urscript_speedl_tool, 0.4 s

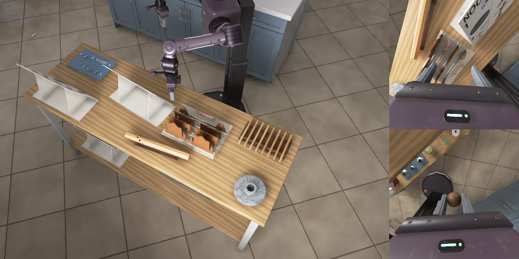R -235 1251 1652, 0 100 0, -50 0 86, 34. L -137 1208 1024, 0 100 1, 4 -1 100, 87. Base. Camera 2375, -2 84 54, 100 2 0

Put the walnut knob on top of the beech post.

speedl(in_tool([0.003, 0.000, 0.001, 0.00, 0.00, 0.00]), a=5) # right
rq_move(200) # right
speedl(in_tool([0.049, -0.224, 0.006, 0.00, 0.00, 0.48]), a=5) # left
rq_move(76) # left
set_base([0.000, 0.000, 0.000])
